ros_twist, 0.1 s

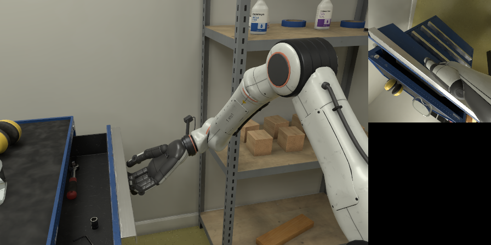R 735 -151 145, 66 68 31, 26 18 -95, 0, tips 92 135 113, 33 114 149, 7 120 158, -19 112 150, -45 97 129. Camera 148 454 606, 47 -78 -40, -86 -52 0

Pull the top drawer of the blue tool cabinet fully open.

twist: {linear: {x: -0.021, y: -0.018, z: 0.000}, angular: {x: 0.00, y: 0.00, z: 0.00}}
gripper: {position: 0.000}
thumb: {thumb_x: 0.000, thumb_y: 0.000, thumb_z: 0.000}
index: {index_x: 0.000, index_y: 0.000, index_z: 0.000}
middle: {middle_x: 0.000, middle_y: 0.000, middle_z: 0.000}
ring: {ring_x: 0.000, ring_y: 0.000, ring_z: 0.000}
little: {little_x: 0.000, little_y: 0.000, little_z: 0.000}
